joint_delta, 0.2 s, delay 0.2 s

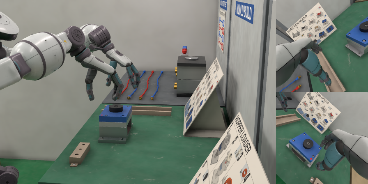R joints -18 104 79 126 81 -79 51, 648 -328 990, 0 1 -100, 100 0 0, 68, tips 21 14 153, 34 102 154, 9 102 155. L joints 139 39 -84 112 73 -74 51, 751 10 955, 1 0 -100, -91 42 -1, 118, tips 22 11 153, 34 -127 155, 9 -127 155. Torso joints 222. Camera 598 -1798 1381, 12 96 -25, 99 -13 -1

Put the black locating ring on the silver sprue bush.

R542430508506539462429500t500500500i500500500m500500500 L500500500500500500499500t500500500i500501500m500500500
